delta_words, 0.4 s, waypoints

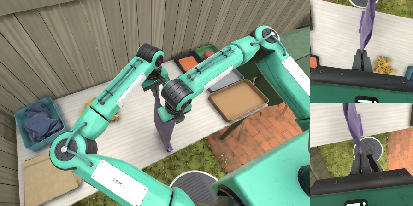R 83 595 296, 6 99 11, 89 -10 44, 3. L 16 597 428, 12 99 -2, -89 10 -44, 3. Base. Camera 1067, 2 85 53, 100 -2 0

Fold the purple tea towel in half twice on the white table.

R right 8 up 21 away 4 tipnear 2 tipleft 3 close 1 L right 7 up 22 away 5 tipnear 2 tipleft 2 close 1 B500500500
